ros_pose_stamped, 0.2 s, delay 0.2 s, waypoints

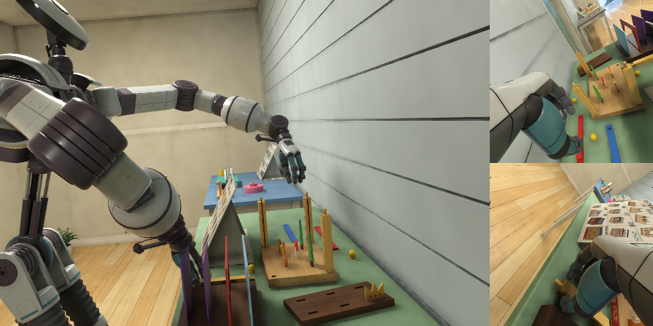R 424 -92 790, 34 0 -94, -1 100 0, 32, tips 22 32 153, 30 84 155, 5 84 155. L 795 297 1003, 4 -13 -99, -30 94 -14, 44, tips 21 -25 153, 29 -90 154, 6 -90 154. Base. Camera 555 -1224 1252, 4 99 -11, 100 -5 -9
right_pose: {position: {x: 0.4244, y: -0.0923, z: 0.7897}, orientation: {x: -0.003, y: 0.985, z: 0.000, w: 0.174}}
right_gripper: {position: 0.0320}
right_thumb: {thumb_x: 0.0217, thumb_y: 0.0315, thumb_z: 0.1535}
right_index: {index_x: 0.0296, index_y: 0.0840, index_z: 0.1548}
right_middle: {middle_x: 0.0055, middle_y: 0.0839, middle_z: 0.1549}
left_pose: {position: {x: 0.7955, y: 0.2966, z: 1.0034}, orientation: {x: -0.155, y: 0.986, z: -0.068, w: 0.008}}
left_gripper: {position: 0.0444}
left_thumb: {thumb_x: 0.0212, thumb_y: -0.0253, thumb_z: 0.1530}
left_index: {index_x: 0.0295, index_y: -0.0899, index_z: 0.1543}
left_middle: {middle_x: 0.0056, middle_y: -0.0903, middle_z: 0.1542}
base: {forward: 0.0000, left: 0.0000, turn_left: 0.000}

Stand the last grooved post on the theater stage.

right_pose: {position: {x: 0.4238, y: -0.0919, z: 0.7833}, orientation: {x: 0.001, y: 0.985, z: 0.000, w: 0.173}}
right_gripper: {position: 0.0318}
right_thumb: {thumb_x: 0.0216, thumb_y: 0.0307, thumb_z: 0.1535}
right_index: {index_x: 0.0296, index_y: 0.0840, index_z: 0.1549}
right_middle: {middle_x: 0.0054, middle_y: 0.0838, middle_z: 0.1549}
left_pose: {position: {x: 0.7955, y: 0.2963, z: 1.0041}, orientation: {x: -0.155, y: 0.986, z: -0.068, w: 0.008}}
left_gripper: {position: 0.0443}
left_thumb: {thumb_x: 0.0213, thumb_y: -0.0254, thumb_z: 0.1530}
left_index: {index_x: 0.0294, index_y: -0.0892, index_z: 0.1544}
base: {forward: 0.0002, left: -0.0003, turn_left: 0.000}
